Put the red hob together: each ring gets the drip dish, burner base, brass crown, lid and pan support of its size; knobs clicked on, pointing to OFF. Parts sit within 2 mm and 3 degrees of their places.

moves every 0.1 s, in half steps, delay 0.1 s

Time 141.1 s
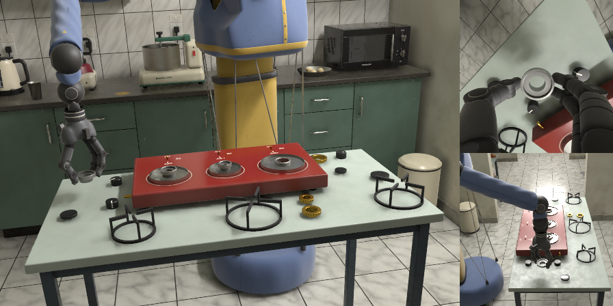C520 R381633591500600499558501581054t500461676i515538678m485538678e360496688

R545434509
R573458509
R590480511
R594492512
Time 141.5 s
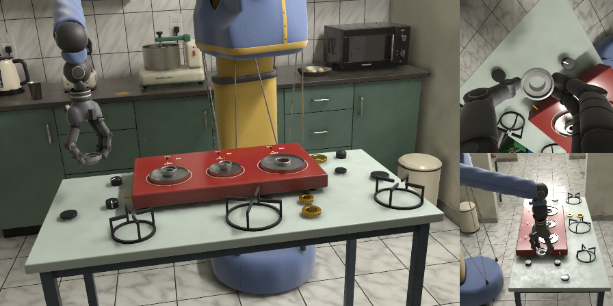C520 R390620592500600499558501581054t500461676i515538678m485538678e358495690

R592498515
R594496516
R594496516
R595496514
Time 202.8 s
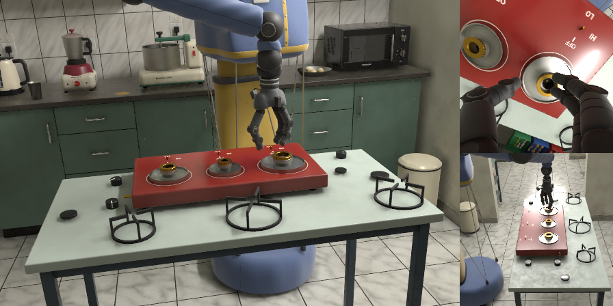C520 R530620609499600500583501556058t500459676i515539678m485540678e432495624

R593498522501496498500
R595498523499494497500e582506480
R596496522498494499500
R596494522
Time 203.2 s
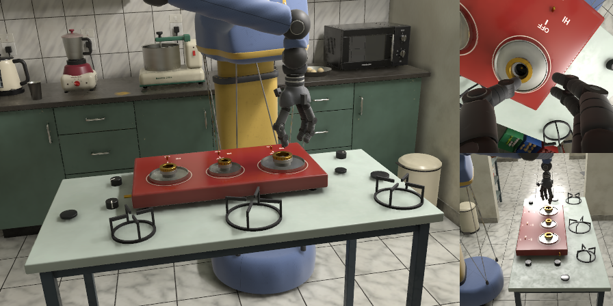C520 R551620612500600500580500559058t500459676i515539678m485540678e451497618

R592500524500496500500
R593496522e598470489
R588500522498496499500e596468492
R588504522498494499500e590494495
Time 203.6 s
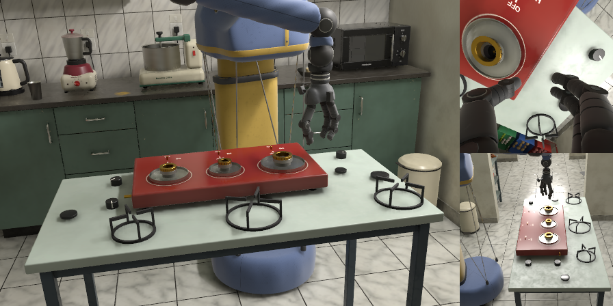C520 R571620616499600500579501562058t500459676i515539678m485540678e471495615

R579522523e578524500
R557544516499496497500e558538503
R532570513e535552503
R512576507e523552504
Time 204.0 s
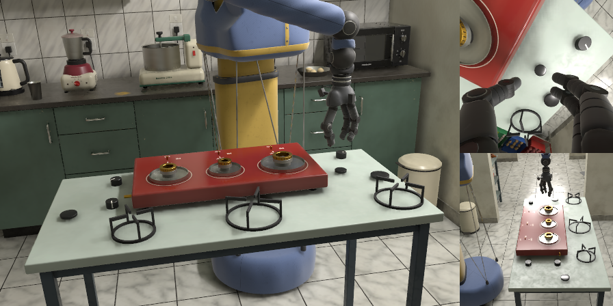C520 R587625620499600500577501564058t500459676i515539678m485540678e488497615

R503576506e511556504
R500556504e502558505
R500542504e497550505
R499528502e498532503
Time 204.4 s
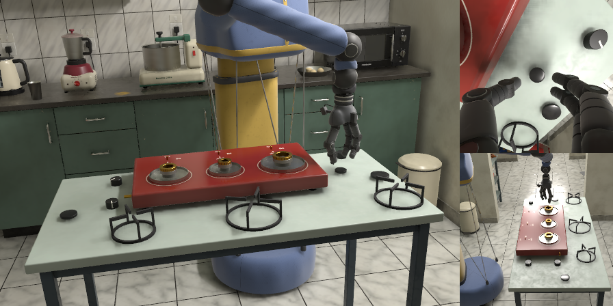C520 R589640620500600500576500565058t500459676i515539678m485540678e492507616

R499516502500500500500
R502504501
hold
hold
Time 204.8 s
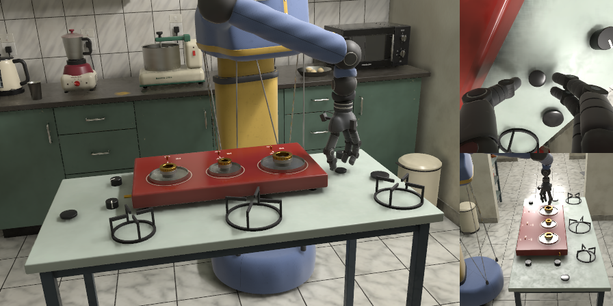C520 R589645620500600500576500565058t500459676i515539678m485540678e492511616

hold
R499500502
R501504503
R501508503
R501508503
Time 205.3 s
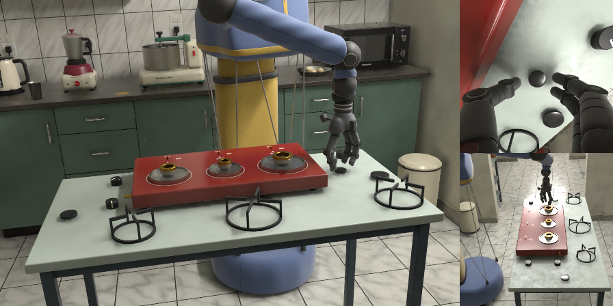C520 R589646620500600500576500565058t500459676i515539678m485540678e492512616

R498508503
R500508504
R501508503
R501508503
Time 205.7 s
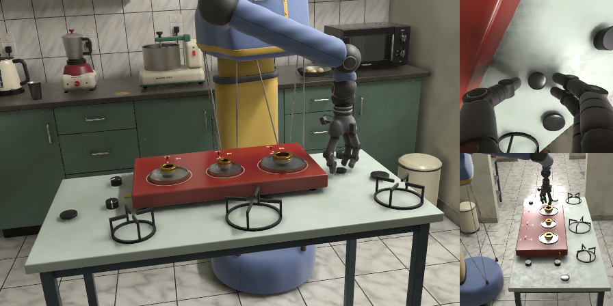C520 R588648620500600500576500565058t500459676i515539678m485540678e492513616

R499508502
R500508500
R500506500
R501508503
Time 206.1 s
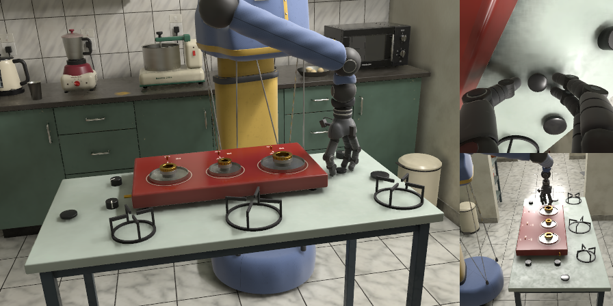C520 R588650620500600500576500565058t500459676i515539678m485540678e492515617

R501498503
hold
hold
hold
hold
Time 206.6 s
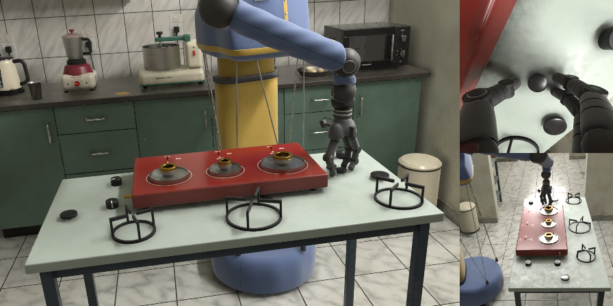C520 R588651620500600500576500565058t500459676i515539678m485540678e492515617

hold
Rt500504500i500496500m500496500
Rt500512500i500488500m500488500
R501500503t500512500
Rt500512500i500488500m500488500
Rt500510500i500489500m500489500
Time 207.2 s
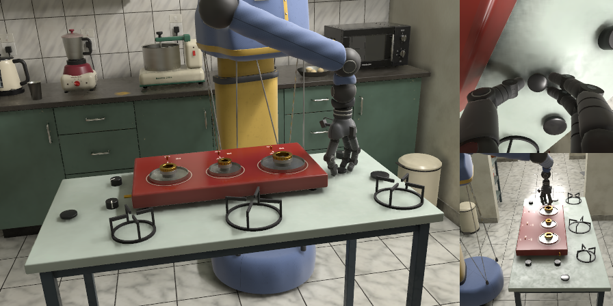C520 R588651620500600500576500565044t500466677i515532678m485533678e492515617

Rt500502499i500498499m500499499
R499500502t500505498i500497499m500498499
Rt500508497i500495498m500496498
hold
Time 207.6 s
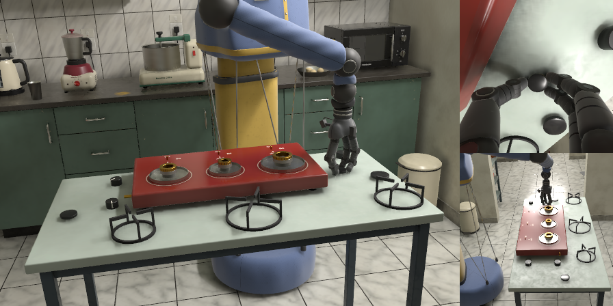C520 R588651620500600500576500565032t500472677i515527678m485527678e492515617

R501496503t500508497i500492498m500494498
R501490503
R501484503t500508498
R499480502m500494499
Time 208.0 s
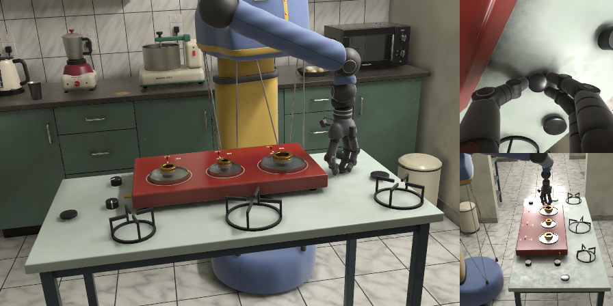C520 R588650620500600500576500565031t500474676i515527678m485527678e492515617

R499476502
R501476503
R503484504
R502492505
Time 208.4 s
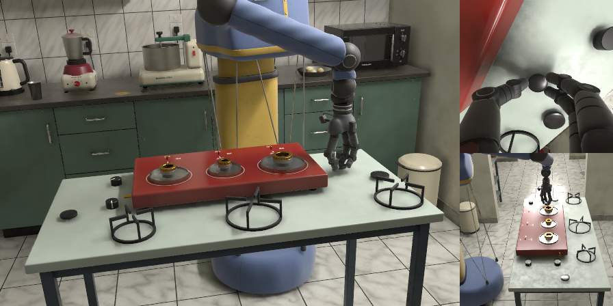C520 R588646620500600500576500565031t500473676i515527678m485527678e491513616

hold
hold
R501492503
R501486503
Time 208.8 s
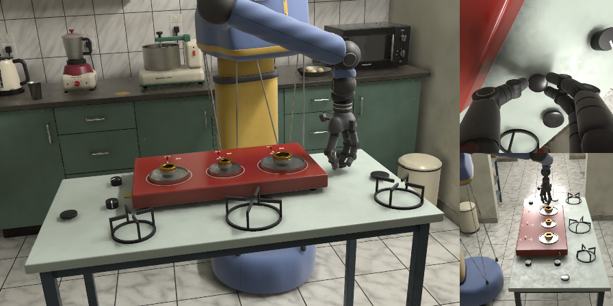C520 R588645620500600500576500565031t500473676i515527678m485526678e491512616

R502476501
R502468501
R502458501
R501448503
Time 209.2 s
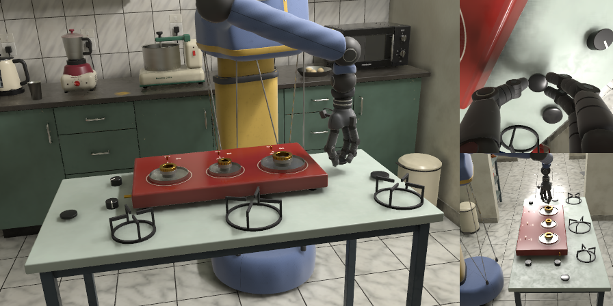C520 R588641620500600500576500565031t500473676i515527678m485526678e490510616

R501434503e493460496
R497426501e493452496
R486424497
R472434496
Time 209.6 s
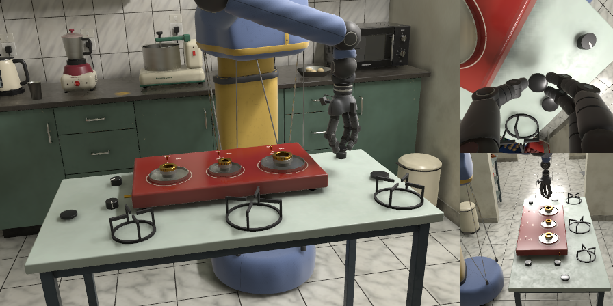C520 R588629620500600499576500565031t500473676i515527678m485527678e488502615

R449452492500502500500
R433472488
R425486486501502503500
R427494487501502503500
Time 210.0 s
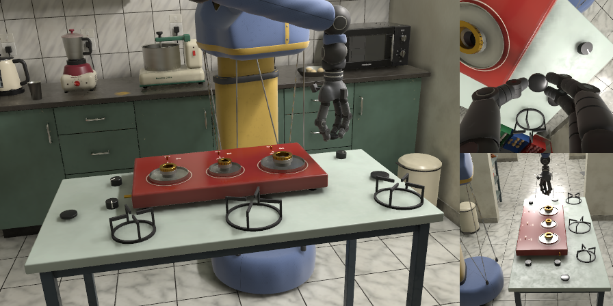C520 R580619619500600499577500564031t500473676i515527678m485527678e476496615

R427498487
R425500486500504500500e424492508
R425500486
R425500486
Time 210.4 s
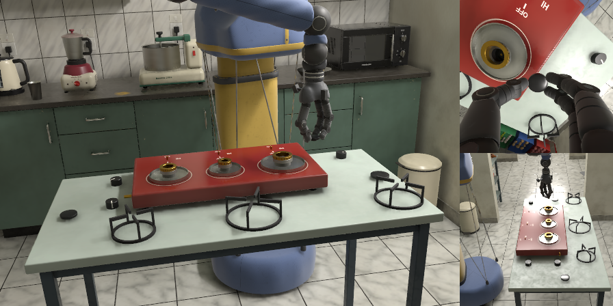C520 R562618615500600499578501562031t500473676i515527678m485527678e462494616

R426496484502502501500
R427498487
R427498487499502502500e431496516
R427498487499504502500e433494517
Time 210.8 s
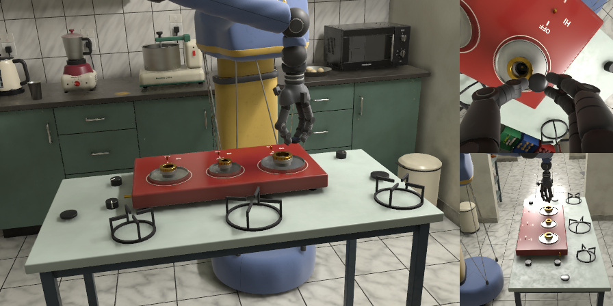C520 R546619612500600500579500561031t500473676i515527678m485527678e446494620

R427496487e432496519
R425494486e430496523
R424498485500502500500e430500527
R425498483e432500528
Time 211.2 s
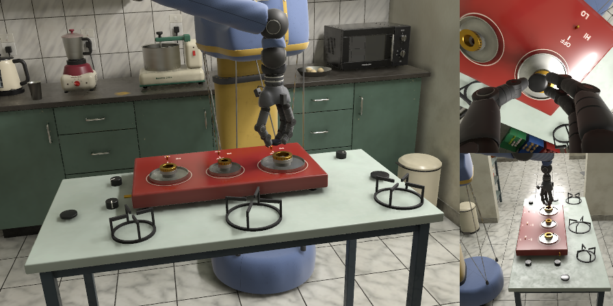C520 R530619608500600500580500560031t500473676i515527678m485527678e432492624

R425496483500504500500
R426494484
R425494486499502502500
R426492484
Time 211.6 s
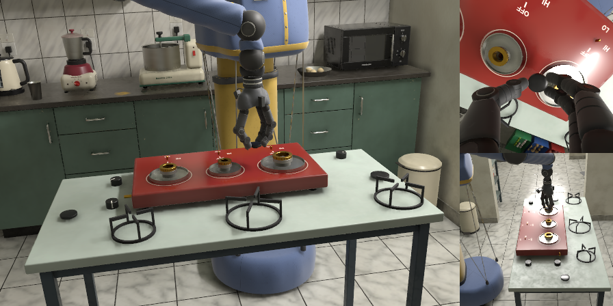C520 R513619605500600500581500558031t500473676i515527678m485527678e417492631

R429494483e441496531
R433498485e447498530
R442508488e459504525
R456518493e470508517
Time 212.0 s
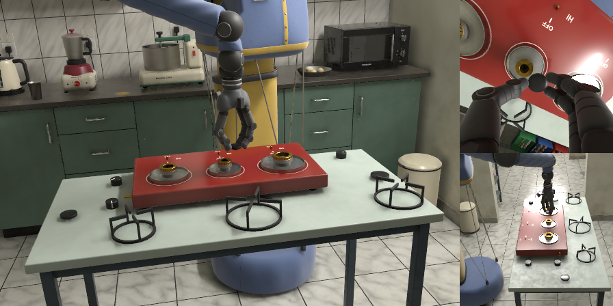C520 R498618601500600500581500558031t500473676i515527678m485527678e405492638

R474522497
R488522500
R495516502
R497508501
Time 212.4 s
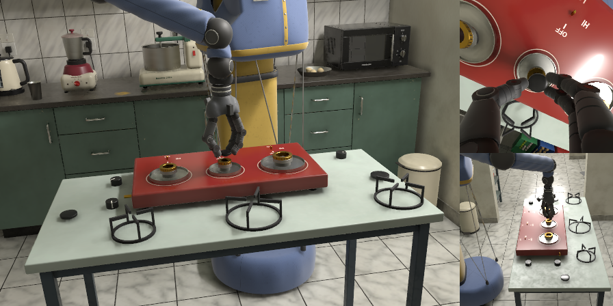C520 R491623600500600500581500558031t500473676i515527678m485527678e402494640

hold
R501498503
hold
hold
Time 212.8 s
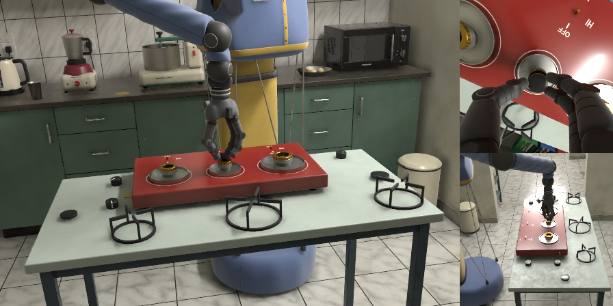C520 R490625600499600500582501558030t500473676i515527678m485527678e401494641

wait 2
R501498503
R503500504
R503500504
R501500503
R501502503
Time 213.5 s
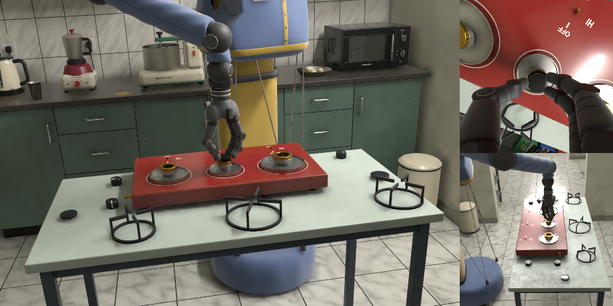C520 R491626600499600500582501558030t500473676i515527678m485527678e402495640

R501500503
hold
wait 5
R503498504
hold
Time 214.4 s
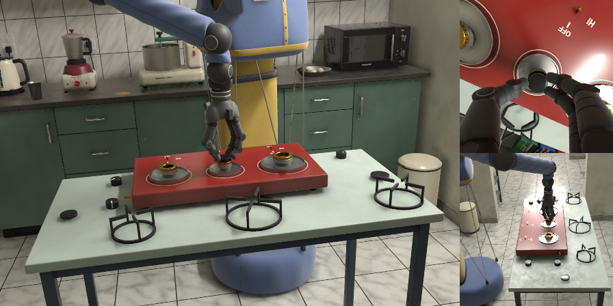C520 R491626600499600500581501558030t500473676i515527678m485527678e402495640

R501498503
R501498503
hold
hold
